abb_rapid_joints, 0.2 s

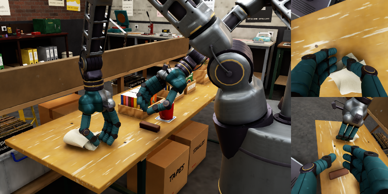R joints -8 56 28 117 39 13 -48, 418 376 146, -21 74 -64, 84 47 26, 25, tips 0 -28 232, 37 25 235, 0 25 234, -37 25 235. L joints 58 23 8 119 -32 31 -86, 352 604 32, -4 -6 -100, -47 88 -3, 18, tips 0 24 232, 37 -22 235, 0 -22 234, -37 -22 234. Torso joints 42. Camera -665 612 580, 92 -19 -33, -20 -98 1
T_ROB_R: MoveAbsJ [-7.6,56.1,28.1,116.8,38.9,12.9,-47.7], vmax, fine, tool0;
T_ROB_R: g_MoveTo 24.5;
T_ROB_R: Set_thumb [0.0,-27.7,231.7];
T_ROB_R: Set_index [36.8,24.8,235.0];
T_ROB_R: Set_middle [0.0,25.2,234.5];
T_ROB_R: Set_ring [-36.8,24.6,234.6];
T_ROB_L: MoveAbsJ [58.1,22.9,8.2,118.8,-31.5,30.7,-86.1], vmax, fine, tool0;
T_ROB_L: g_MoveTo 17.6;
T_ROB_L: Set_thumb [0.0,23.8,232.1];
T_ROB_L: Set_index [36.8,-22.1,234.7];
T_ROB_L: Set_middle [0.0,-22.2,234.3];
T_ROB_L: Set_ring [-36.8,-22.2,234.2];
Set_torso [42.2];

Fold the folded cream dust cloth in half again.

T_ROB_R: MoveAbsJ [-7.6,56.0,28.0,116.8,38.9,12.9,-47.6], vmax, fine, tool0;
T_ROB_R: Set_thumb [0.0,-27.6,232.1];
T_ROB_R: Set_index [36.9,26.0,234.9];
T_ROB_R: Set_middle [0.0,25.7,234.4];
T_ROB_R: Set_ring [-36.9,24.3,234.7];
T_ROB_L: MoveAbsJ [56.0,23.0,6.4,119.4,-33.5,30.0,-82.9], vmax, fine, tool0;
T_ROB_L: g_MoveTo 30.4;
T_ROB_L: Set_thumb [0.0,35.3,233.6];
T_ROB_L: Set_index [36.9,-27.1,234.7];
T_ROB_L: Set_middle [0.0,-27.2,234.3];
T_ROB_L: Set_ring [-36.9,-27.2,234.2];
